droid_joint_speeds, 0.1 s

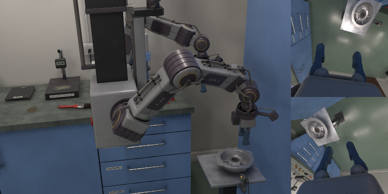R joints 149 21 24 98 34 -48 -9, 424 -210 250, 4 14 -99, -14 -98 -15, 35. L joints 166 0 30 102 18 -65 13, 356 92 327, 0 0 -100, 0 -100 0, 72. Torso joints 580. Base. Camera -9 -1187 850, 10 91 -39, 99 -13 -5

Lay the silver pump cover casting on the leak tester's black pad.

[-0.57, 0.16, 0.25, 0.26, -0.33, 0.81, 0.58, 0.51, 0.00, 0.00, 0.00, 0.00, 0.00, 0.00, 0.00, 0.00, 0.000, 0.000, 0.000, 0.00]
